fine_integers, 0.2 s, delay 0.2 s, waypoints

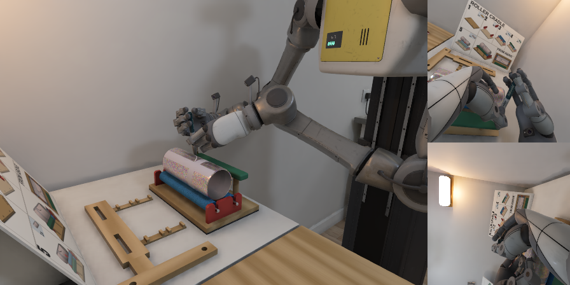R 507 -92 220, 17 90 41, 97 -8 -24, 5, tips 17 40 134, 25 61 135, 6 61 135, -11 62 131. L 488 -95 152, 42 -79 -45, -82 -55 19, 20, tips 16 -25 122, 17 -76 124, 7 -47 80, -11 -44 72. Base. Camera 635 615 351, -25 -93 -28, -97 26 1
50685,-9153,22032,-10647,-6654,-13117,472,1685,4023,13408,2527,6129,13543,642,6100,13540,-1133,6183,13132,48840,-9509,15188,20373,-9392,11064,1988,1553,-2542,12240,1721,-7604,12354,687,-4696,8017,-1069,-4383,7173,0,0,0

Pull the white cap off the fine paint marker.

50611,-9177,22082,-10654,-6658,-13114,445,1713,4048,13453,2535,6079,13548,640,6081,13548,-1129,6131,13134,49181,-10037,15124,20361,-9410,11046,1514,1570,-2846,12242,1726,-7387,12354,587,-4696,8016,-1068,-4383,7182,57,1,-8
